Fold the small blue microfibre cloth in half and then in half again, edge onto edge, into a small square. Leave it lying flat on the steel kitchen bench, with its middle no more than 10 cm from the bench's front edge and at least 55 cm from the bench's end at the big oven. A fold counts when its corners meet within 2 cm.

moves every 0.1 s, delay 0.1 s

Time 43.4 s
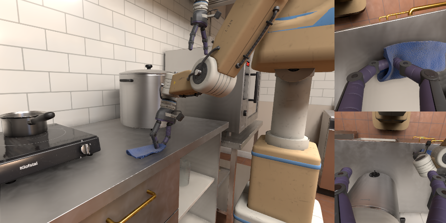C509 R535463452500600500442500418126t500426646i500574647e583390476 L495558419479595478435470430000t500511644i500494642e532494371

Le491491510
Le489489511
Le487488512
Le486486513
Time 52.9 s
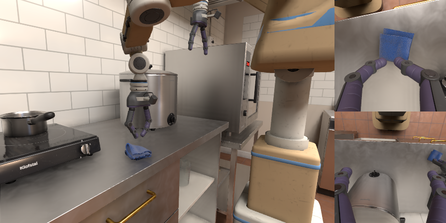C509 R535463452500600500442500418126t500426646i500574647e583390476 L479542405500600500431500427012t500514646i500486646e492452359

L494507502
L493511502
L493514501
L495516501
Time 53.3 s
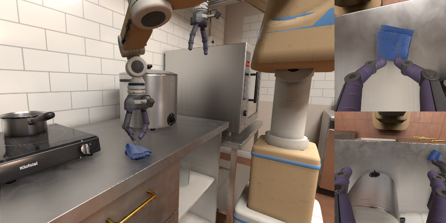C509 R535463452500600500442500418126t500426646i500574647e583390477 L476545406500600500431500427012t500514646i500486646e493453361

L497516501
L499514500
L500512500501500501500
L501510500
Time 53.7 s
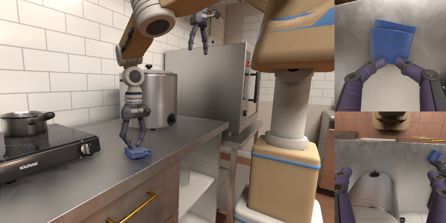C509 R535463452500600500442500418126t500426646i500574647e583390476 L474553406501600500431500427012t500514646i500486646e495457365

L502507500
L502504500
hold
Li500499501
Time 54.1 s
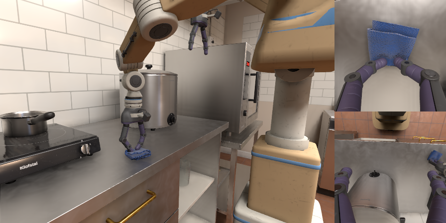C509 R535463452500600500442500418126t500426646i500574647e583390476 L473556406500600501431500427011t500514646i500487646e496458366

Lt500501501
hold
Lt500502501i500498501
hold
Li500498502
hold
Lt500503501
L503500499
L502494499i500497501
L502487499t500509501i500491501
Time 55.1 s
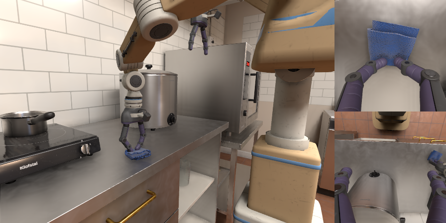C509 R535463452500600500442500418126t500426646i500574647e583391476 L473556406500600501431500427011t500514646i500487647e496458366

L503480499t500523500i500476500
L504474498t500531499i500468499
L506468496t500517499i500481499
L507463495t500503499i500494499e491479491
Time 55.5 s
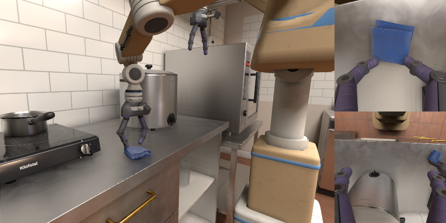C509 R535463452500600500442500418126t500426646i500574647e583390476 L474549406499600501431500427053t500536646i500467647e494455362

L508463493499499499500t500496500i500502500e492474491
L509464491i500503500e492470491
L510469490e494475490
L509475491e496480492
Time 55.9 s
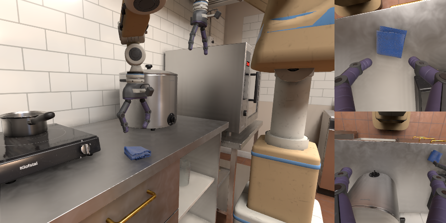C509 R535463452500600500442500418126t500426646i500574647e583390477 L476534403499600500432500427062t500539646i500461647e490444356

L506485495e498488498
hold
L502498500
hold
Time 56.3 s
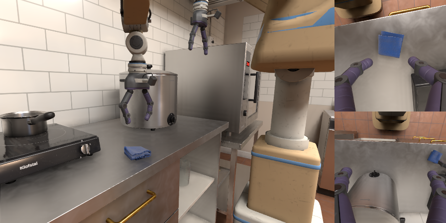C509 R535463452500600500442500418126t500426646i500574647e583390477 L478528401500600500432500427061t500539646i500462647e489439353

hold
hold
hold
hold
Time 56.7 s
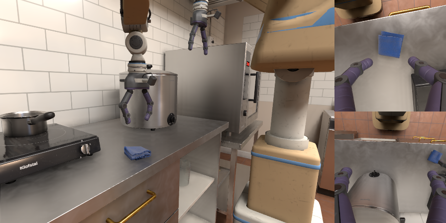C509 R535463452500600500442500418126t500426646i500574647e583390477 L478528401500600500432500427061t500539646i500462647e489439353

hold
hold
hold
hold
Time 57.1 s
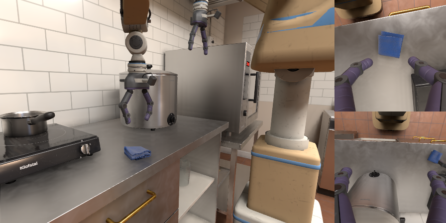C509 R535463452500600500442500418126t500426646i500574647e583390477 L478528401500600500432500427061t500539646i500462647e489439353

done
